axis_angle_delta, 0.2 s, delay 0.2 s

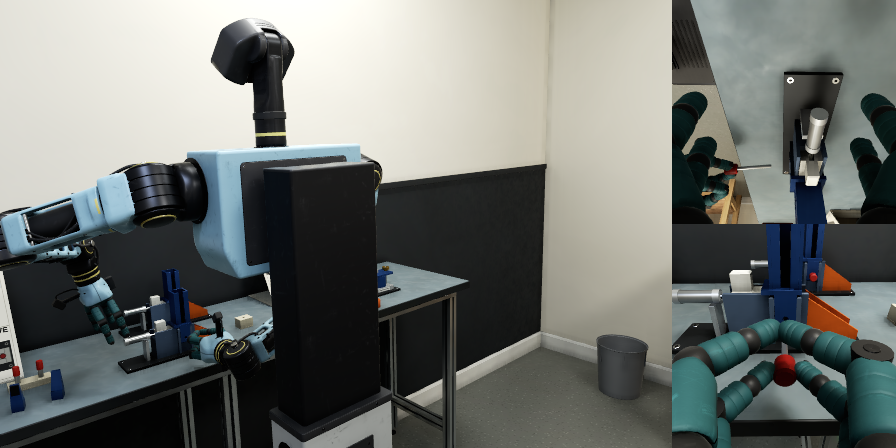R 380 41 76, 100 -1 -8, -1 -100 0, 0, tips 19 -9 127, 19 4 125, -19 15 130, -19 -14 130. L 478 232 130, 0 -26 -97, 100 0 0, 104, tips 19 60 131, 19 -60 131, -19 -60 131, -19 60 131. Base. Camera -825 547 579, 77 -62 -17, -63 -78 -4

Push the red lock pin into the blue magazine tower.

right position: 1.8 -0.1 -0.6; rotation: 0.02 -1.00 0.03 4.1; thumb: 0.0 0.6 -0.3; index: 0.0 -0.9 -0.6; middle: 0.0 -2.4 -1.3; ring: 0.0 2.4 -1.3
left position: 0.0 0.0 0.0; gripper: 10.4; index: 0.0 0.0 0.0; middle: 0.0 0.0 0.0; ring: 0.0 0.0 0.0
base: 0.0 0.0 0.0
